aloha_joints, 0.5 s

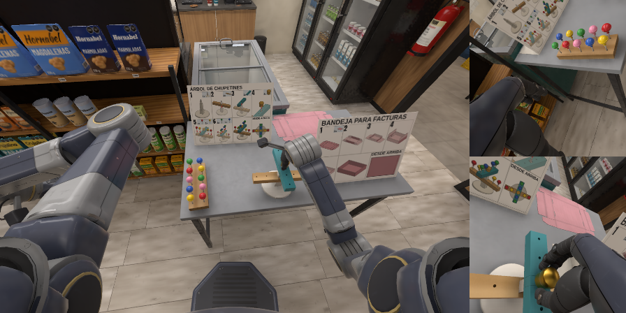R joints 36 29 -55 111 0 -99 42, 487 -187 993, -1 1 -100, 94 -34 -1, 26, tips 14 26 124, 24 66 126, 6 69 125, -10 43 56, -22 42 51. L joints 10 85 98 101 -62 -114 -142, 335 439 1022, -1 0 -100, -84 55 1, 96, tips 15 12 123, 21 -106 124, 4 -106 125, -13 -107 122, -28 -104 102. Torso joints 666. Base. Head 0 52. Camera 109 1 1520, 61 0 -79, 0 -100 0
[0.181, 1.481, 1.704, 1.766, -1.078, -1.984, -2.482, 1.00, 0.015, 0.012, 0.123, 0.021, -0.106, 0.124, 0.004, -0.106, 0.125, -0.013, -0.107, 0.122, -0.028, -0.104, 0.102, 0.627, 0.501, -0.968, 1.933, -0.002, -1.725, 0.736, 0.28, 0.014, 0.026, 0.124, 0.024, 0.066, 0.126, 0.006, 0.069, 0.125, -0.010, 0.043, 0.056, -0.022, 0.042, 0.051, 0.666, 0.000, 0.000, 0.000, 0.001, 0.908]

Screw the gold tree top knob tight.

[0.180, 1.481, 1.704, 1.766, -1.078, -1.983, -2.480, 1.00, 0.015, 0.012, 0.123, 0.021, -0.106, 0.124, 0.004, -0.106, 0.125, -0.013, -0.107, 0.122, -0.028, -0.104, 0.102, 0.897, 0.629, -0.945, 1.773, 0.861, -1.510, -0.405, 0.40, 0.015, 0.020, 0.124, 0.024, 0.074, 0.125, 0.006, 0.074, 0.125, -0.010, 0.041, 0.063, -0.021, 0.040, 0.057, 0.666, 0.000, 0.000, 0.000, 0.001, 0.908]
